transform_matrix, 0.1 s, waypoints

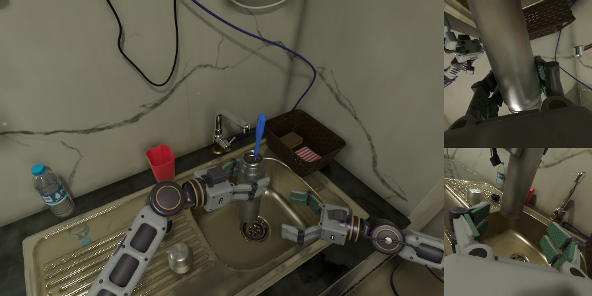R 506 278 103, 14 98 -15, 99 -15 1, 104. L 505 387 225, 68 -71 -20, 72 70 -1, 65. Camera 56 362 737, 71 17 -69, 24 -97 1
right matrix: 0.014 0.989 0.145 0.506 0.154 -0.145 0.977 0.278 0.988 0.008 -0.155 0.103; gripper: 0.104
left matrix: -0.147 0.719 0.680 0.505 0.136 0.695 -0.706 0.387 -0.980 -0.011 -0.200 0.225; gripper: 0.065

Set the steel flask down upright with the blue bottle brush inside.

right matrix: 0.012 0.991 0.136 0.503 0.156 -0.136 0.978 0.272 0.988 0.009 -0.156 0.105; gripper: 0.103
left matrix: -0.148 0.684 0.714 0.488 0.127 0.729 -0.672 0.420 -0.981 -0.008 -0.195 0.252; gripper: 0.052
